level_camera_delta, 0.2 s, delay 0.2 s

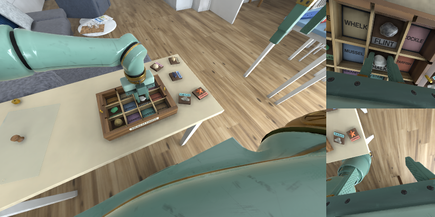R 337 144 312, 0 100 0, 92 0 40, 110. L -91 390 281, -1 100 0, 91 0 42, 30. Base. Camera 1229, 0 86 50, 100 0 0

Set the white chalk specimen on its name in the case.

R500500500 L500506499500500500490 B500500500
